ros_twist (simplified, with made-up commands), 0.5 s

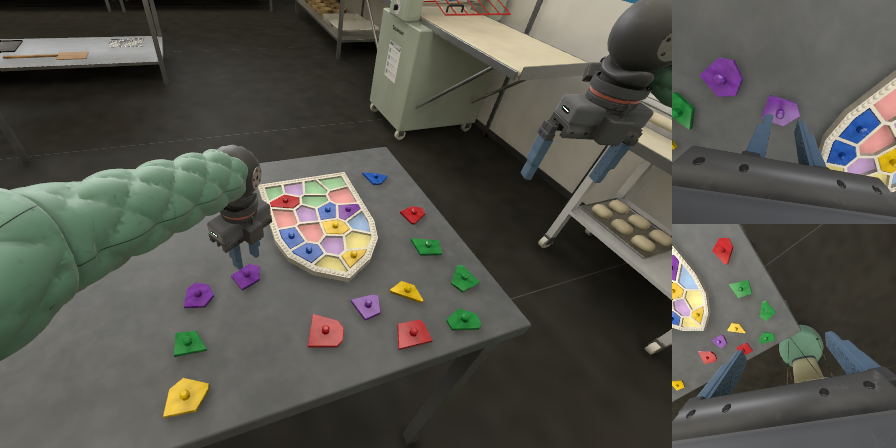R 637 69 307, 0 0 -100, 0 -100 0, 110. L 644 611 61, -1 0 -100, 76 -65 -1, 32. Base. Camera 177 482 615, 72 -7 -69, -3 -100 8

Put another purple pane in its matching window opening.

right_twist: {linear: {x: 0.001, y: -0.001, z: 0.000}, angular: {x: 0.00, y: 0.00, z: 0.00}}
right_gripper: {position: 0.110}
left_twist: {linear: {x: -0.008, y: 0.005, z: -0.062}, angular: {x: 0.01, y: -0.01, z: -0.05}}
left_gripper: {position: 0.032}
cmd_vel: {linear: {x: 0.000, y: 0.000}, angular: {z: 0.000}}
